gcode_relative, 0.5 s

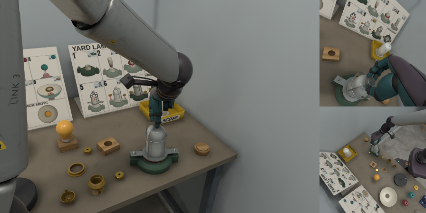R 529 -2 164, 0 0 -100, 79 61 0, 16, tips 15 30 124, 24 60 125, 6 61 125, -10 43 56, -22 42 51. Camera 6 -278 558, 77 39 -50, 48 -87 6

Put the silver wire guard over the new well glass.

G91 G1 X0.0 Y0.4 Z3.1 A0.0 B0.0 C0.0 S19.8
M100 (thumb) -1.4 -16.9 4.1
M100 (index) 1.6 10.7 2.6
M100 (middle) 0.1 8.7 2.1
